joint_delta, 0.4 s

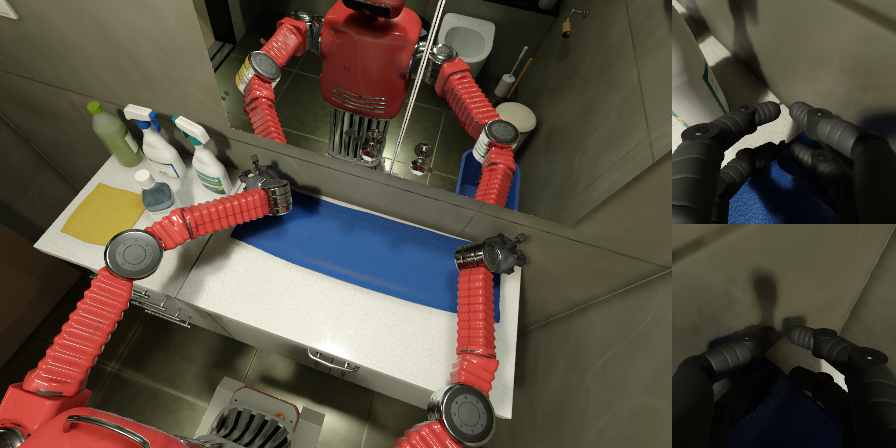R joints 99 41 -92 49 -137 61 -23, 804 -581 72, 56 -58 -59, -72 -69 0, 7, tips 18 -12 146, 18 11 147, -18 12 145, -18 -11 145. L joints 112 3 -123 51 -113 80 10, 798 190 72, 54 60 -59, 74 -67 0, 6, tips 19 11 147, 18 -11 147, -18 -11 145, -18 11 145. Torso joints 314. Camera 257 -206 922, 48 11 -87, 32 -95 5

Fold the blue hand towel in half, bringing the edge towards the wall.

R526536503579498550509512t500494500i500507500m500507502r500493501 L538517510560510532514511t500506500i500494500m500493501r500506501
